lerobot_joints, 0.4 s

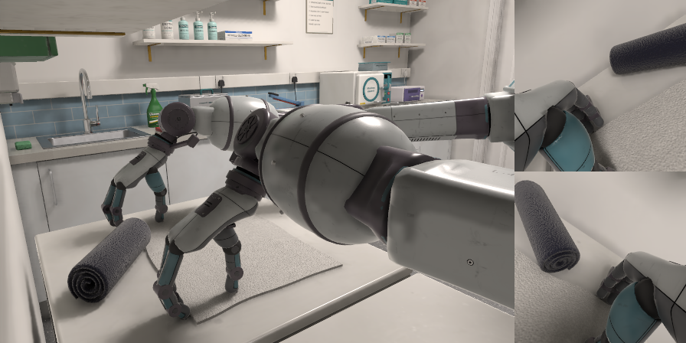R joints 119 10 -69 43 80 -62 -15, 1037 31 872, 1 0 -100, 72 70 0, 66, tips 21 14 153, 30 101 155, 6 100 155. L joints 125 54 -88 109 54 -96 97, 785 299 871, -1 -1 -100, -72 -69 1, 68, tips 21 -12 153, 30 -101 155, 6 -100 154. Torso joints 281. Camera 590 792 1200, 20 -95 -26, -98 -20 -3
{"right_j1.pos": 119.2, "right_j2.pos": 9.7, "right_j3.pos": -69.3, "right_j4.pos": 42.9, "right_j5.pos": 79.9, "right_j6.pos": -61.9, "right_j7.pos": -15.3, "right_grip.pos": 56, "right_thumb_x.pos": 21.1, "right_thumb_y.pos": 14.0, "right_thumb_z.pos": 153.1, "right_index_x.pos": 29.8, "right_index_y.pos": 101.0, "right_index_z.pos": 154.8, "right_middle_x.pos": 5.8, "right_middle_y.pos": 100.0, "right_middle_z.pos": 154.5, "left_j1.pos": 125.3, "left_j2.pos": 54.1, "left_j3.pos": -88.1, "left_j4.pos": 109.2, "left_j5.pos": 54.0, "left_j6.pos": -96.2, "left_j7.pos": 96.5, "left_grip.pos": 57, "left_thumb_x.pos": 20.8, "left_thumb_y.pos": -12.0, "left_thumb_z.pos": 152.9, "left_index_x.pos": 29.6, "left_index_y.pos": -100.7, "left_index_z.pos": 154.7, "left_middle_x.pos": 5.9, "left_middle_y.pos": -100.0, "left_middle_z.pos": 154.4, "t1.pos": 280.6}

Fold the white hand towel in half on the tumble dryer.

{"right_j1.pos": 118.9, "right_j2.pos": 9.6, "right_j3.pos": -69.2, "right_j4.pos": 42.5, "right_j5.pos": 80.0, "right_j6.pos": -61.3, "right_j7.pos": -15.6, "right_grip.pos": 31, "right_thumb_x.pos": 21.0, "right_thumb_y.pos": 27.2, "right_thumb_z.pos": 153.4, "right_index_x.pos": 29.8, "right_index_y.pos": 82.1, "right_index_z.pos": 154.9, "right_middle_x.pos": 5.8, "right_middle_y.pos": 82.1, "right_middle_z.pos": 154.5, "left_j1.pos": 125.0, "left_j2.pos": 54.0, "left_j3.pos": -88.5, "left_j4.pos": 109.2, "left_j5.pos": 53.3, "left_j6.pos": -96.0, "left_j7.pos": 96.7, "left_grip.pos": 31, "left_thumb_x.pos": 21.8, "left_thumb_y.pos": -27.7, "left_thumb_z.pos": 153.0, "left_index_x.pos": 29.6, "left_index_y.pos": -82.1, "left_index_z.pos": 154.8, "left_middle_x.pos": 6.0, "left_middle_y.pos": -81.4, "left_middle_z.pos": 154.4, "t1.pos": 280.4}
